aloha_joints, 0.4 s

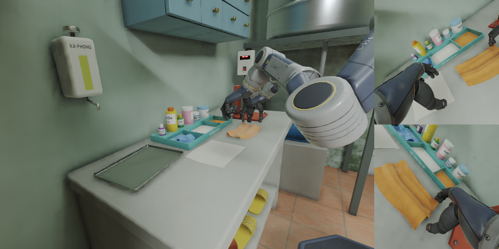R joints -34 29 63 88 3 -76 -50, 537 -224 37, 2 1 -100, 95 31 2, 69, tips 15 5 125, 24 89 126, 6 89 125, -10 41 66, -21 39 59. L joints 38 48 -81 103 25 -77 55, 502 65 122, -1 -14 -99, -100 6 0, 70, tips 15 -5 124, 24 -89 125, 6 -89 125, -10 -40 66, -21 -39 59. Torso joints 566. Base. Camera 250 731 312, 58 -76 -29, -81 -59 -5
[0.663, 0.832, -1.408, 1.803, 0.428, -1.343, 0.951, 0.73, 0.015, -0.005, 0.124, 0.024, -0.089, 0.125, 0.006, -0.089, 0.125, -0.010, -0.040, 0.066, -0.021, -0.039, 0.059, -0.598, 0.498, 1.102, 1.539, 0.058, -1.320, -0.867, 0.72, 0.015, 0.005, 0.125, 0.024, 0.089, 0.126, 0.006, 0.089, 0.125, -0.010, 0.041, 0.066, -0.021, 0.039, 0.059, 0.566, 0.000, 0.000, 0.000]

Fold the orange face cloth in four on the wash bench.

[0.515, 0.773, -1.446, 1.673, 0.298, -1.242, 1.072, 0.36, 0.015, -0.021, 0.124, 0.024, -0.072, 0.125, 0.006, -0.073, 0.125, -0.010, -0.040, 0.066, -0.021, -0.039, 0.060, -0.720, 0.436, 1.188, 1.618, 0.084, -1.291, -0.680, 0.37, 0.015, 0.022, 0.125, 0.024, 0.072, 0.126, 0.006, 0.072, 0.125, -0.010, 0.041, 0.065, -0.021, 0.039, 0.059, 0.566, 0.000, 0.000, 0.000]
